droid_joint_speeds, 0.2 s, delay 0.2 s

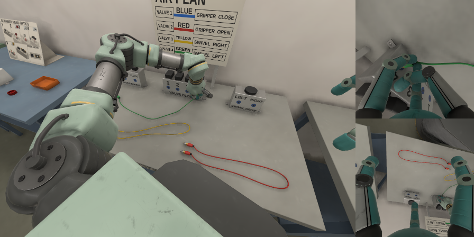R joints 123 30 -76 105 -106 140 121, 362 -121 385, 0 0 -100, 0 100 0, 142, tips 0 -82 147, 71 41 147, -71 41 147. L joints 98 45 -111 94 -128 79 -131, 599 303 60, 32 11 -94, -90 -29 -34, 15, tips 0 -28 101, 9 2 145, -9 1 146. Torso joints 305. Base. Head 36 49. Camera 87 47 536, 52 39 -76, 59 -80 0

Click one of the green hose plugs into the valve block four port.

[0.00, 0.00, -0.01, -0.01, 0.00, 0.00, -0.01, 0.00, 0.000, 0.000, 0.000, 0.000, 0.000, 0.000, 0.000, 0.000, 0.000, -0.02, -0.05, 0.01, -0.17, 0.07, -0.03, -0.12, 0.98, 0.000, 0.000, 0.000, 0.005, -0.006, 0.004, -0.005, -0.007, 0.003, 0.000, 0.000, 0.000, 0.00, 0.00, 0.00]
